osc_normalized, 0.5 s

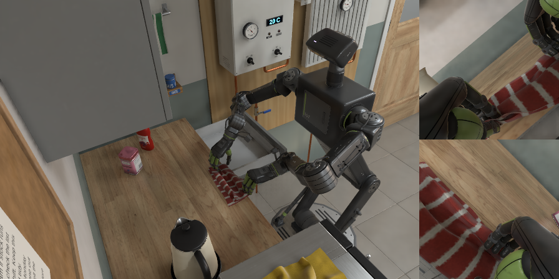R 484 -156 933, 2 1 -100, 99 17 2, 43, tips 15 18 124, 21 76 125, 4 76 125, -13 76 122, -27 78 110. L 459 24 932, 52 -10 -85, -83 17 -53, 0, tips 16 -40 125, 24 -52 126, 3 -53 126, -12 -47 122, -28 -49 110. Base. Camera 936 880 2002, -28 -73 -62, -90 43 -9

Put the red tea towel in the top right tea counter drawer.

[0.032, 0.004, 0.070, 0.000, 0.000, 0.000, 0.33, 0.002, 0.051, -0.003, 0.000, -0.020, 0.001, 0.000, -0.010, 0.000, 0.000, -0.038, 0.000, 0.000, -0.032, 0.000, 0.000, 0.000, 0.000, 0.000, 0.000, 0.000, 1.00, 0.000, 0.000, 0.000, 0.000, 0.000, 0.000, 0.000, 0.000, 0.000, 0.000, 0.000, 0.000, 0.000, 0.000, 0.000, 0.000, 0.000, 0.000]
